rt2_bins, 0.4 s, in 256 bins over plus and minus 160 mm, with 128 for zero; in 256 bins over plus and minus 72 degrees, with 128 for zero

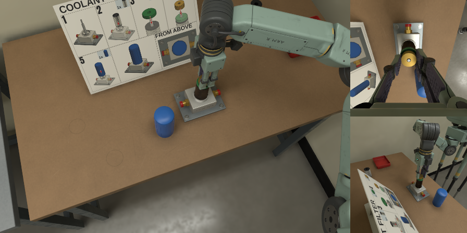R 670 272 161, 0 0 -100, -99 -16 0, 30. Base. Camera 260 433 883, 38 -7 -92, -16 -99 1

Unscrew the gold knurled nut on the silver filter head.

0 127 128 128 128 128 150 255 128 128 128
